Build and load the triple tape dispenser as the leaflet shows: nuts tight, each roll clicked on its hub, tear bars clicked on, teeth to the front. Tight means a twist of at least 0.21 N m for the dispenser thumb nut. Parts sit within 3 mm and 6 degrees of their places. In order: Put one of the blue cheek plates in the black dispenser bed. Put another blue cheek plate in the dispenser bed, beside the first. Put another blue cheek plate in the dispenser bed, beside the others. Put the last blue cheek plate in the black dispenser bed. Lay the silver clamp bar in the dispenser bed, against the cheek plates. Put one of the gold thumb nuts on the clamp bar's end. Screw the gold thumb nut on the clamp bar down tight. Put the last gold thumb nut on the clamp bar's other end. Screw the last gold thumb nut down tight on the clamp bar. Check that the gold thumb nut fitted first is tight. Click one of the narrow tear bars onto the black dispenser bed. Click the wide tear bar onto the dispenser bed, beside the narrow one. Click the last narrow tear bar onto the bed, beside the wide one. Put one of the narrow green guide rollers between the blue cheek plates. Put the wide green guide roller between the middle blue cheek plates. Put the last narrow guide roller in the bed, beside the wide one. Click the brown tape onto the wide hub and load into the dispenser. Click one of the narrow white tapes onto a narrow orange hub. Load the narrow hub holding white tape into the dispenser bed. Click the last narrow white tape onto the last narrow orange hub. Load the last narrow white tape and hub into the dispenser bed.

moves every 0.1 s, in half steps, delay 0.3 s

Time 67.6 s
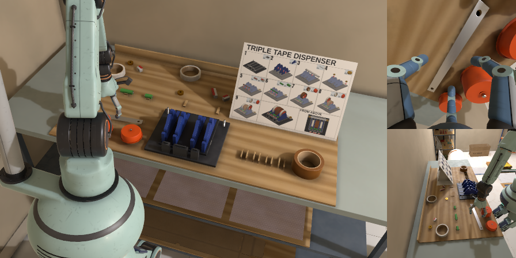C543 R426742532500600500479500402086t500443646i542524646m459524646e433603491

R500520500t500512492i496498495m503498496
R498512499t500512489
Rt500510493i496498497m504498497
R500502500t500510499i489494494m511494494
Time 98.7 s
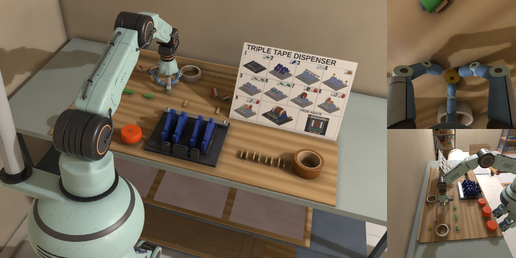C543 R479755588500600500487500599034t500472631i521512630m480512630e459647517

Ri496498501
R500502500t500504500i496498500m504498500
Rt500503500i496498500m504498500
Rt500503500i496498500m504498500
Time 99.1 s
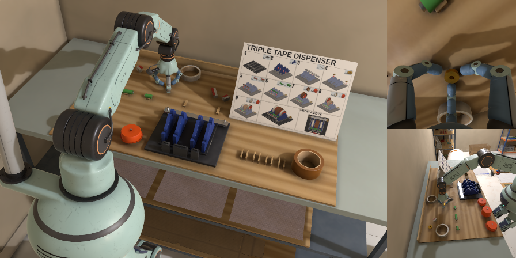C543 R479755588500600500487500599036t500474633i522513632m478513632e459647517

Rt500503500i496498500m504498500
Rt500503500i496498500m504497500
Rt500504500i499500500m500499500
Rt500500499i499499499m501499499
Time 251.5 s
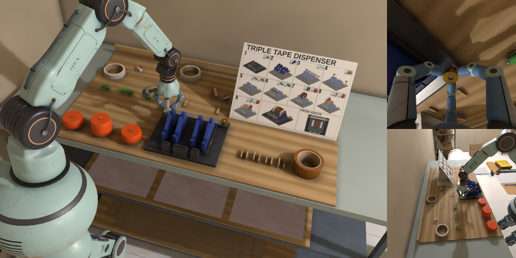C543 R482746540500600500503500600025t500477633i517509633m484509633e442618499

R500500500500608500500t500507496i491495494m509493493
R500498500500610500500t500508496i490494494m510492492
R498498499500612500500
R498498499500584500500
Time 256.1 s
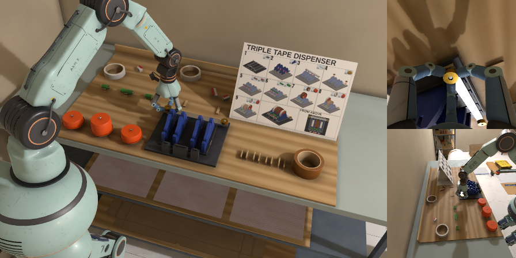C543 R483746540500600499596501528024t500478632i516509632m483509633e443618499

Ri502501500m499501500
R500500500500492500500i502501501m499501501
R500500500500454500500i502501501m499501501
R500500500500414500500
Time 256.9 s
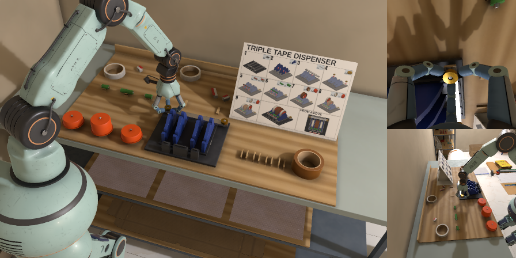C543 R483746540500600499574500567032t500475632i520512632m480512633e442618499

R500500500500436500500
R500500500500476500500
hold
hold
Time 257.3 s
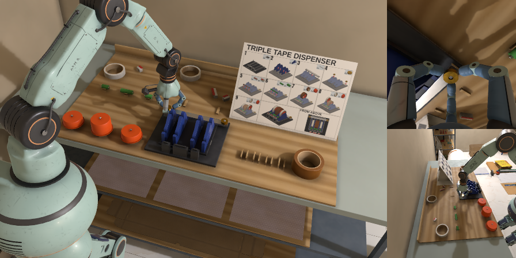C543 R482747540500600500507500600033t500475633i521512632m479512632e442618500

Rt500505499i496498500m504498500
hold
Rt500505500i496498500m504498500
Rt500499500i501500500m504497500
R499500502500508500500m504497500
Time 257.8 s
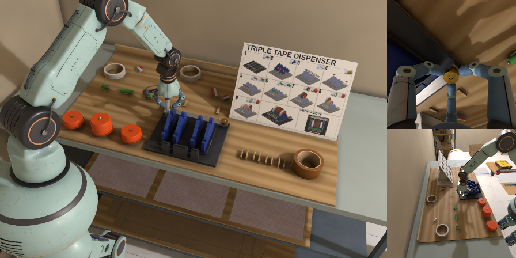C543 R482747540500600500503500600030t500477633i519511632m480512632e442618500

R499500502500546500500m504497500
R500500500500588500500t500501500i499499500m501500500
R501500498500608500500t500504498i495497498m504498497
R501500498500610500500t500508496i490495495m507494494
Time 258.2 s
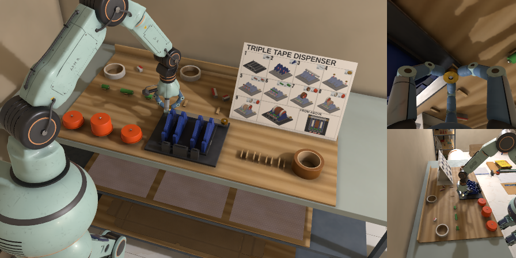C543 R482746540500600500510500600026t500477633i519511632m484509633e442618500

R501502498500610500500t500510494i488493492m511491491
R500500500500602500500t500509495
R500500500500564500500i492494494
Rt500506497i494496496m507493494
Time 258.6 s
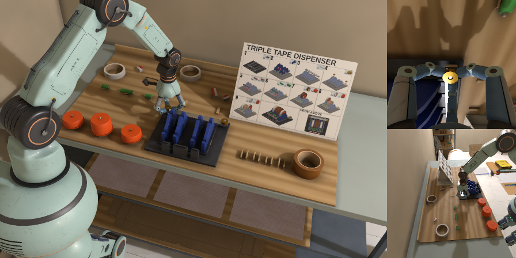C543 R483747540500600499578500562022t500479632i515509631m486510632e443618499

Rt500502499i498499499m503498498
R497498501500500500500t500499500i501501500m499501500
Rt500497500i503502500m497502500
R500500500t500496500m497501500
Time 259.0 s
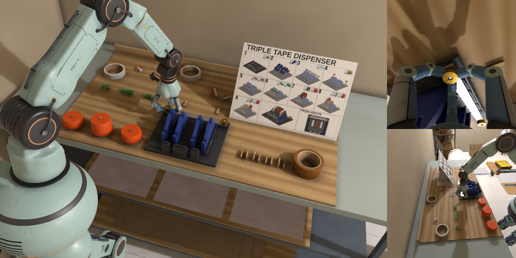C543 R483747540500600499596501528021t500479632i515509631m486510632e443618499

R500500500i502501500
Rt500500499
Rt500501500i502501501m497501500
R500500500500492500500i503501501m497501500
R500500500500454500500t500500501m497501500
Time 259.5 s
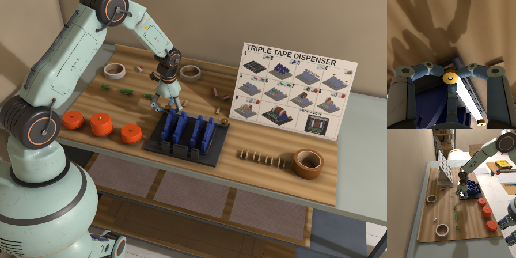C543 R483747540500600499596501528029t500475632i518511631m483512632e443618499

R500500500500412500500i502501501
R499500502500392500500
R497500501500392500500m499500500
R498500499500390500500
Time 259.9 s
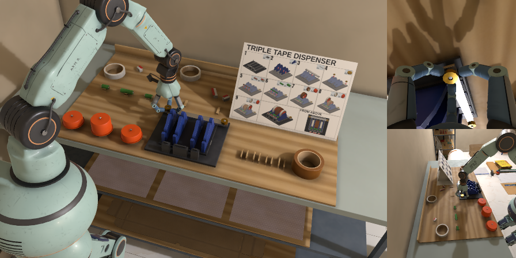C543 R483747540500600499586501551032t500476632i520512632m480512632e443618499

R500500500500398500500
R500500500500436500500
R500500500500478500500
hold
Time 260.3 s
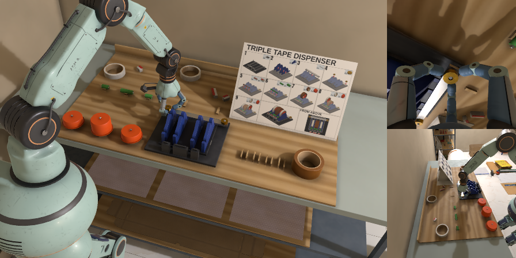C543 R482747540500600500521500598033t500476633i521512632m479513632e442618500

hold
Rt500505500i496497500m504497500
hold
Rt500505500
Rt500499500i496498500m504498500
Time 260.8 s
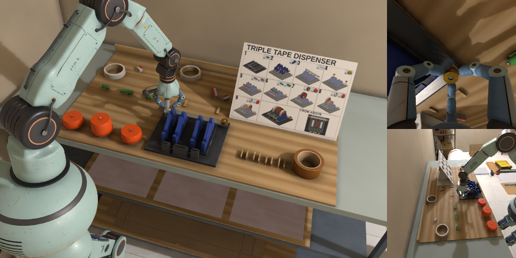C543 R482747540500600500502500600033t500476633i521512632m479513632e442618500

R499500502500508500500i501500500m504498500
R501500503500548500500m502499500
R502500501500588500500t500505497i495498497m503498497
R501502498500606500500t500509496i490495495m507496495
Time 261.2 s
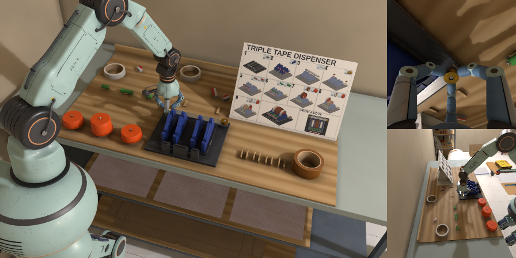C543 R482746540500600500503500600025t500479633i517510633m483510632e442618499

R501502498500610500500t500511494i487493492m510493492
R500500500500612500500
R500500500500604500500i490493493m509492493
R500500500500566500500
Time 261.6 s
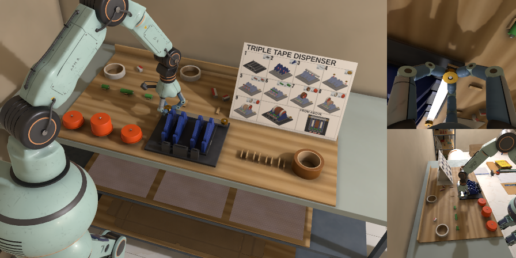C543 R483747540500600499554500584022t500479632i516509632m485510632e442618500

hold
Rt500507497i493494495m507493495
Rt500505497i495495496m505494496
hold
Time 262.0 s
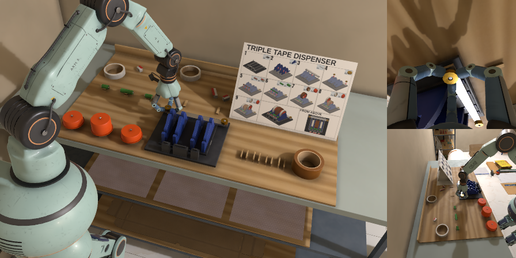C543 R483747540500600499596501529021t500480632i514509631m485509631e443618500

Ri495494496
Rt500505498i495496497m505495497
Rt500502499i498499499m502498499
Rt500499500i501501500m499501500
Rt500497500i503502500m497502500
Rt500496500i504502500m497502500
hold
Rt500499500
Ri502501500m498501500
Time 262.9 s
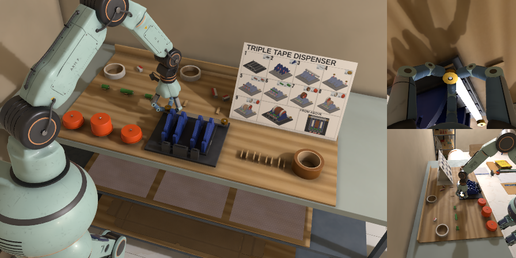C543 R483747540500600499596501528025t500478632i516510632m484510632e443618500

R500500500500494500500
R500500500500454500500
R499498502500412500500
R499498502500394500500
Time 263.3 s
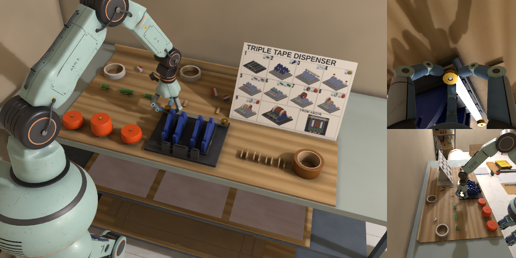C543 R483747540500600499596500528030t500475632i519512632m481512632e443618500

R497500501500390500500
R498500499500390500500m499500500
R500500500500398500500i501500501
R500500500500436500500
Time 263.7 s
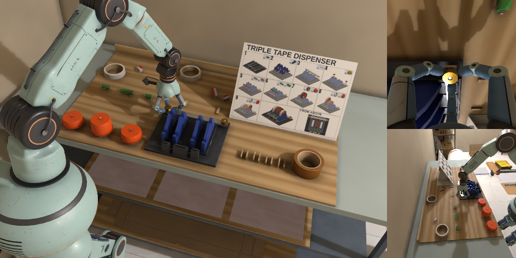C543 R483747540500600499567500574032t500476632i520512632m480512632e442618500

R500500500500478500500
hold
hold
Rt500505500i496497500m504498500
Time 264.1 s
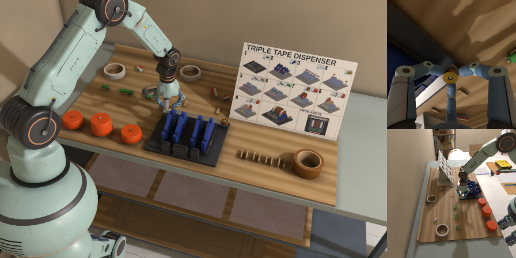C543 R482747540500600500504500600033t500476632i521512632m479512632e442618500

hold
Ri496497500m504498500
R500500500t500498500i499500500m504497501
Rt500498500i501501500
Rt500502499i497498499m502498499
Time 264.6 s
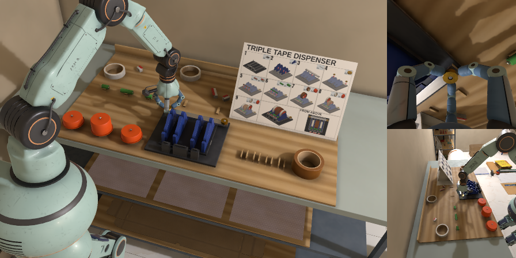C543 R482747540500600500503500600028t500478633i519511633m482511632e442618500

Rt500506497i492495495m506496495
hold
R500502500500506500500i494497496m505497496
R500500500500546500500t500505497i494497496m506497496
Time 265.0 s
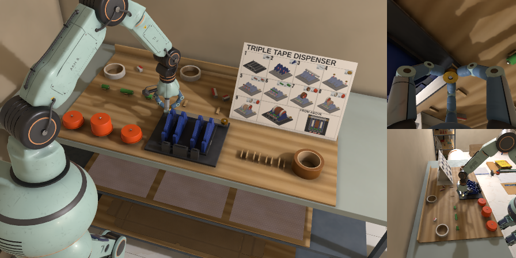C543 R482746540501600500503500600026t500477633i517510633m484509633e442618500

R500500500500588500500t500506497i492496496m507496496
R500500500500606500500i492495495m508496495
R500500500500610500500t500507496i491495494m509495494
R500500500500608500500t500508496i490494493m510494493
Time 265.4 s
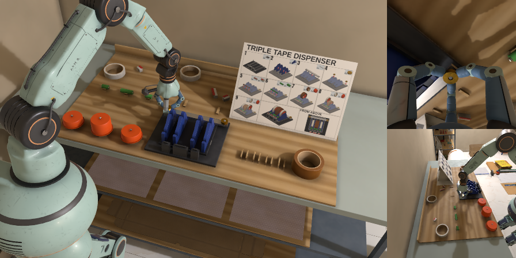C543 R482747540500600500518500598023t500479632i515509632m484509632e442618500

R500500500500604500500i489494493m511494493
R500500500500566500500t500508496
Rt500506497i492495495m508495495
Rt500502499i497498499m503498499
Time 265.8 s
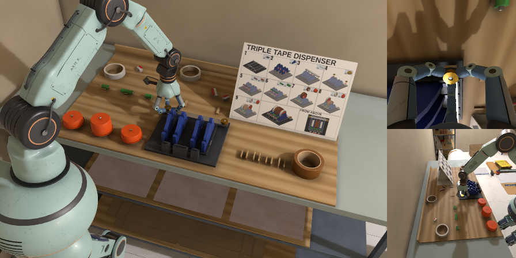C543 R483747540500600499584501555022t500479632i515509631m484509632e443618500

Rt500499500i501500500m499500500
Rt500497500i503501500m497502500
Rt500496500i503502500
hold
Rt500499500i501501500
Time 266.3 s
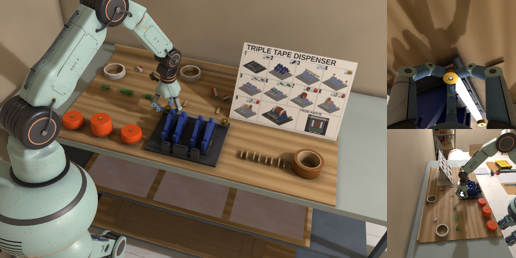C543 R483747540500600499596501528024t500478632i516509632m483509632e443618500

Ri502501500m499501500
R500500500500494500500t500501500m498501500
R500500500500454500500
R500500500500412500500i502501501m499501501
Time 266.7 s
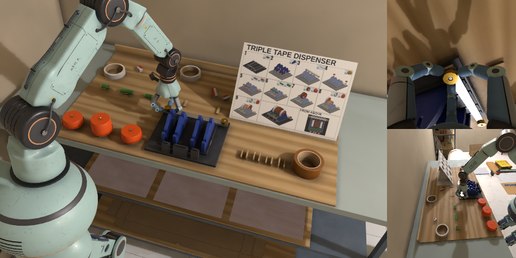C543 R483747540500600499596501529030t500475632i518511632m481511632e443618500

R500500500500394500500t500500501
R500500500500390500500
R499500502500390500500
R497500501500398500500m499500500
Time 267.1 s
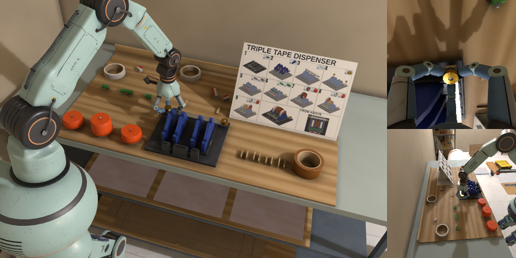C543 R483747540500600499574501567032t500476632i520512632m479512632e443618500

R497500501500436500500
R500500500
hold
hold
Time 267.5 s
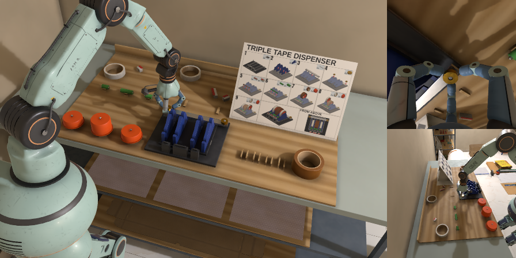C543 R482747540500600500507500600033t500476633i521513633m479512632e442618500

R500500500500500500500t500505500i496497500m504498500
hold
Rt500505500i496497500m504498500
Rt500499499i495497500m504498500
Rt500498499i500500499m504498500
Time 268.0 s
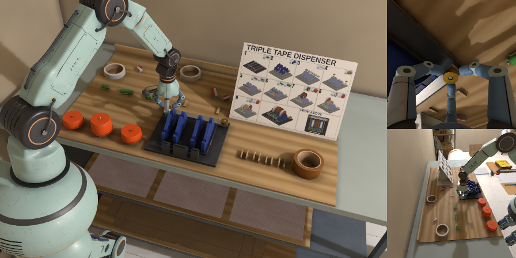C543 R482747540500600500503500600032t500476633i521512633m479512632e442618500

Rm504497500
R500502500500526500500t500503498i496498497m502499498
R501500498500570500500t500507497i491495495m506497495
R501500498500600500500t500508497i488494494m508495494
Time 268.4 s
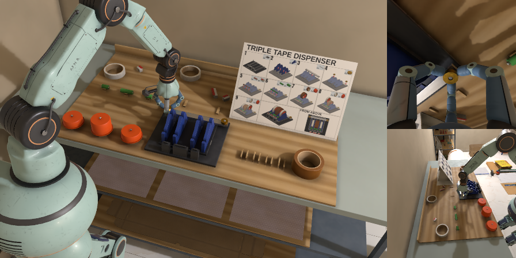C543 R482747540500600500503500600026t500478633i518510634m483510633e442618500

R503500499500610500500i485496492m509493493
R503500499500610500500t500507496i489495494m510492493
R501500498500608500500t500508495i489494493m511491492
R501498498500586500500
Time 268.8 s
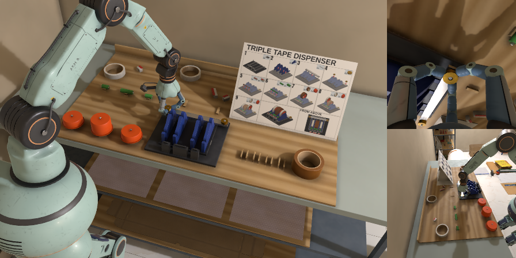C543 R482747540500600500546500589022t500480632i516508632m485510632e442618500

R500498500500540500500t500508496m510491492
Rt500504498i494497497m505495497
Rt500501500i499500500m500500501
Rt500498500i502501500m498501500
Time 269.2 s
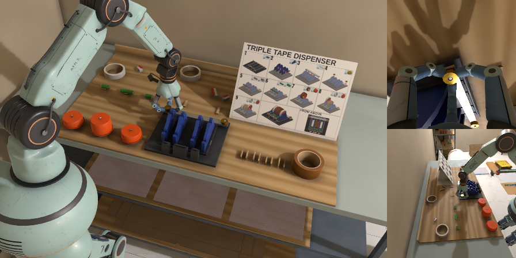C543 R483747540500600499595501533021t500480632i516508631m486510632e443618500

Rt500496500i503502500m497502500
Rm497501499
hold
Rt500500499i502502500m497501500
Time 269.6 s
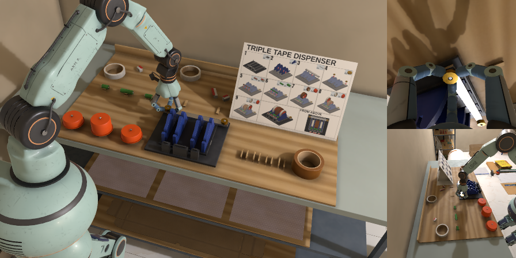C543 R483747540500600499596500529024t500479632i517508632m484511633e443618500

Rt500501500i502502500
R500500500500502500500t500500501
hold
R500500500500474500500m499500500
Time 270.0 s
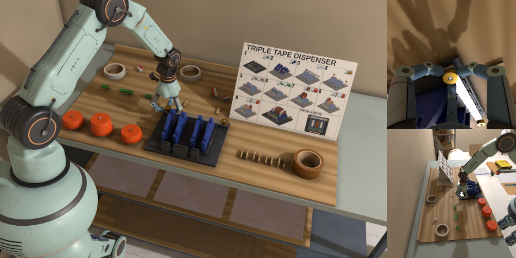C543 R483747540500600499596500529030t500476632i519510632m481512632e443618500

R500500500500430500500
R500500500500402500500i501501501
R500502500500392500500
R500502500500390500500
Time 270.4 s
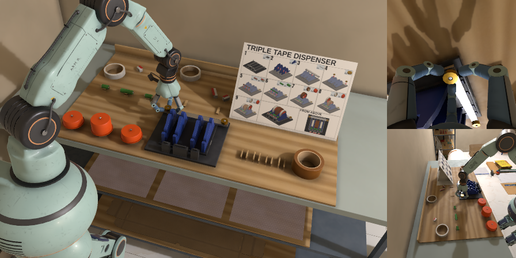C543 R483747540500600499590500543032t500476633i521511632m480513632e443618500

R499500502500390500500
R499500502500416500500m499500501
R500500500500460500500
hold
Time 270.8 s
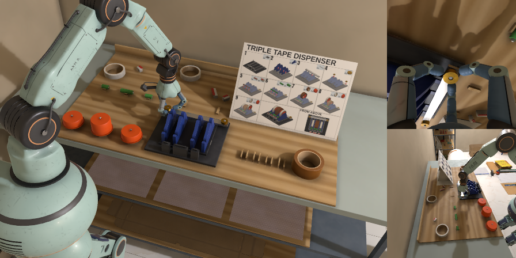C543 R482747540500600500531500595033t500476633i521512633m479513632e443618500

hold
R500500500500500500500t500505500i495497500m505497500
hold
Rt500505500
Rt500499499i495497499m501499499
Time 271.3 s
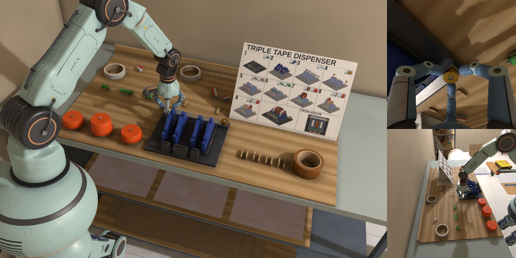C543 R482747540500600500503500600033t500476633i521512633m479513633e442618500

Rt500503497i495497496m505496496
Rt500506495i490494493m510493493
R500500500500508500500t500510494i487493490m513492491
R501500498500546500500m511491492
R501500498500588500500m508492494
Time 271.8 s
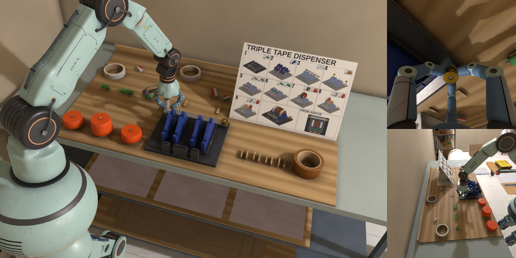C543 R482747540500600500503500600027t500477633i518510634m482511633e442618500

R503500499500608500500i485495491
R503500499500610500500t500508496i483498491
R503500499500612500500
R504498499500606500500i480505491m511491493
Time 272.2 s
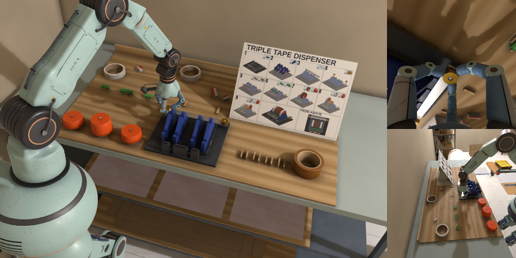C543 R482747540500600500536500593025t500479632i520506633m484510632e442618500

R504498501500566500500i479509491
Rt500503497i484508493m508492495
R506498502500506500500t500501499i497502498m503497499
R502500501500500500500t500498500i502502500m499500500
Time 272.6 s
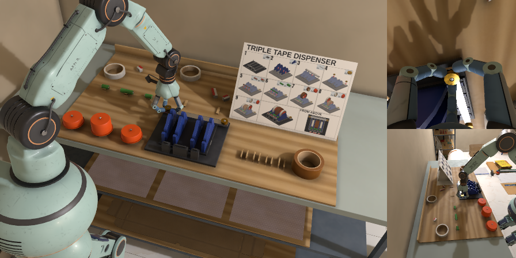C543 R482747540500600500592501539024t500482631i522497632m484512632e443618499

Rt500496500i504504500m497501500
Rt500496500i506504501m496502500
hold
hold
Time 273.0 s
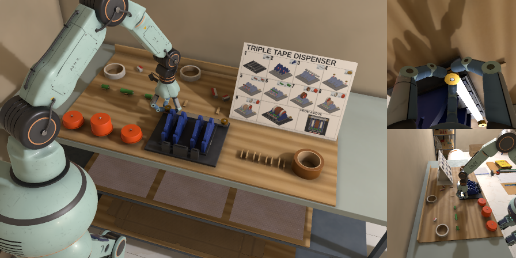C543 R482747540500600499596500529024t500481631i520497630m484512632e442618500

R503500499
R504500499500492500500m499500501
R504500499500454500500
R502500501500412500500
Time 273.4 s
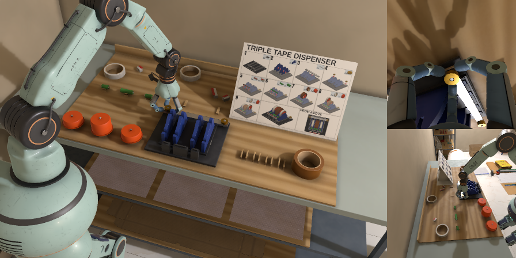C543 R482747540500600499596501529033t500477631i526500631m480514631e442618500

R499500502500394500500
R497500501500392500500
R500500500499392502500
R500500500499398502500m499501500
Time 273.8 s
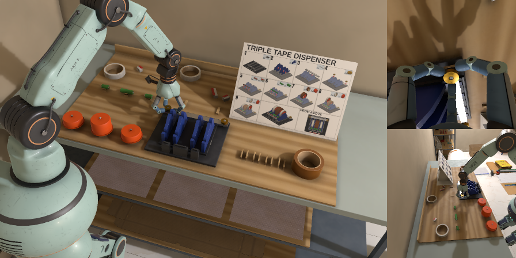C543 R483747540500600499580501560034t500477631i526500631m479513632e443618499

R500500500502436501500
R500500500502476501500
R500500500t500499500i500504500m501500500
Rt500499501i498508501m500499500
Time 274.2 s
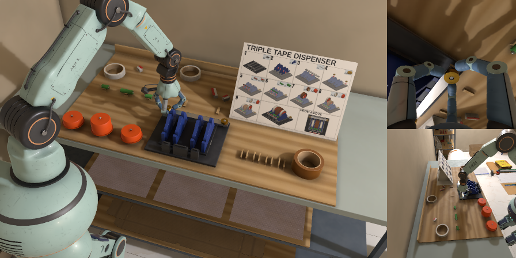C543 R482747540500600499513501599034t500477631i526500631m479513632e443618500

Rt500504501i490508501m503497500
Ri491506501m503497501
hold
Rt500499500m499500500
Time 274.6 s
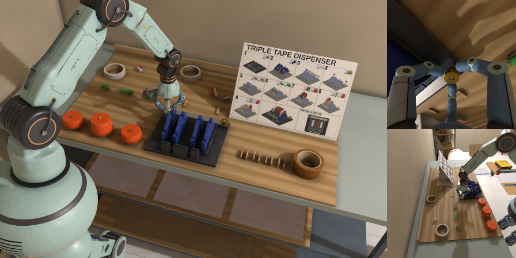C543 R482747540499600500502500600034t500476632i526504632m479514632e443618499

Rt500502498i495498497m504496497
Rt500505496i490495493m509493493
R500500500500508500500i490496494m509494494
R501500498498546499500t500506497i489496494m509493494
R503500499498584499500t500507497i488496493m508492494
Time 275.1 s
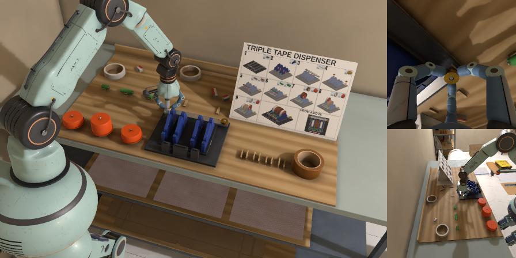C543 R482747540499600500502500600027t500479632i518509633m481512633e443618499

R503500499500578500500t500507496i486497492m508489493
R503500497500554500500t500507496i485500492m507486493
R500500500500496500500i484503492m505483493
Rm504481493
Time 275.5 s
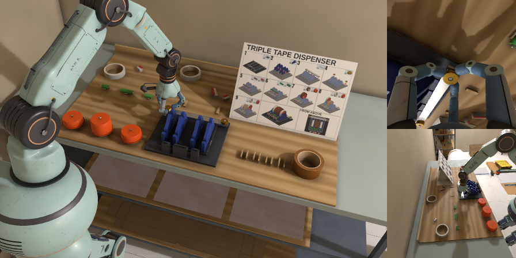C543 R482747540500600499540501591026t500480631i520504632m485517631e443618500

Ri485504493m502482494
Ri486504494m502482494
hold
R500500500500500500500m502481493
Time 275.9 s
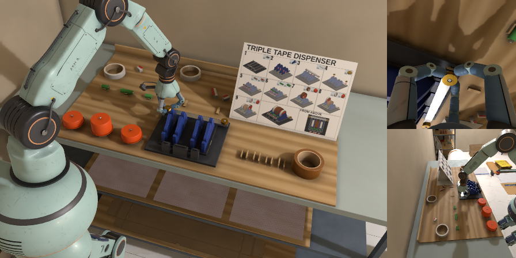C543 R481747540500600500543501590023t500481631i517504631m487517631e442618500

hold
Rt500508495i494498496m502482493
Rt500508496i498496498
Rt500507496m503484494
